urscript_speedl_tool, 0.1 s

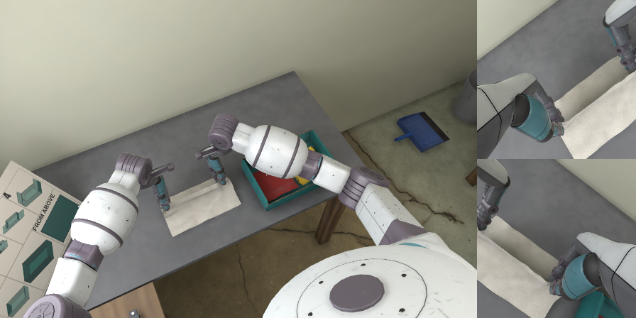R -107 1199 648, 20 87 -45, -48 49 73, 0, tips 20 47 154, 30 64 155, 5 61 155. L -293 1201 559, 23 87 -44, 26 -49 -83, 0, tips 21 -46 154, 29 -62 155, 6 -60 153. Base. Camera 2007, -3 85 52, 100 4 0

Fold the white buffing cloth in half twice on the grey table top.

speedl(in_tool([0.000, 0.043, 0.013, 0.16, 0.01, 0.05]), a=5) # right
rq_move(254) # right
set_thumb([0.000, 0.000, 0.000]) # right
set_index([0.000, 0.000, 0.000]) # right
set_middle([0.000, 0.000, 0.000]) # right
speedl(in_tool([-0.007, -0.042, 0.016, -0.15, 0.01, -0.01]), a=5) # left
rq_move(255) # left
set_thumb([0.000, 0.000, 0.000]) # left
set_index([0.000, 0.000, 0.000]) # left
set_middle([0.000, 0.000, 0.000]) # left
set_base([0.000, 0.000, 0.00])
